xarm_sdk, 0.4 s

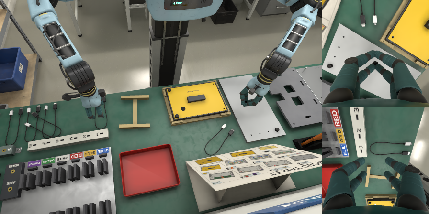R 364 -418 941, -1 0 -100, -100 1 1, 42, tips 19 -30 131, 19 29 131, -19 29 131, -19 -29 131. L 424 235 902, 11 -18 -98, -87 -50 -1, 0, tips 19 3 130, 19 -6 131, -19 -8 131, -19 7 131. Base. Camera 797 -282 1631, -49 15 -86, 22 98 5
right.set_servo_cartesian([364.0, -418.3, 940.6, 179.3, 0.2, -90.3])
right.set_gripper_position(322)
right.move_thumb(18.8, -29.5, 131.2)
right.move_index(18.6, 29.0, 131.0)
right.move_middle(-18.6, 29.1, 130.9)
right.move_ring(-18.6, -29.1, 131.3)
left.set_servo_cartesian([424.2, 235.1, 902.4, -179.4, -12.2, -60.1])
left.set_gripper_position(0)
left.move_thumb(18.6, 3.3, 130.1)
left.move_index(18.6, -5.6, 131.3)
left.move_middle(-18.6, -7.7, 130.9)
left.move_ring(-18.6, 7.3, 131.1)
base.move(0.0, 0.0, 0.0)

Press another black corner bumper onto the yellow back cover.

right.set_servo_cartesian([364.0, -418.2, 940.6, 179.3, 0.1, -90.3])
right.set_gripper_position(324)
right.move_thumb(18.8, -29.2, 130.6)
right.move_index(18.6, 29.4, 131.1)
right.move_middle(-18.6, 29.4, 130.9)
right.move_ring(-18.6, -29.4, 131.3)
left.set_servo_cartesian([332.9, 183.7, 901.3, -180.0, -12.2, -60.1])
left.move_thumb(18.5, -26.0, 108.4)
left.move_index(18.6, 36.9, 92.6)
left.move_middle(-18.6, 34.2, 93.9)
left.move_ring(-18.6, -35.5, 93.9)
base.move(0.0, 0.1, 0.0)
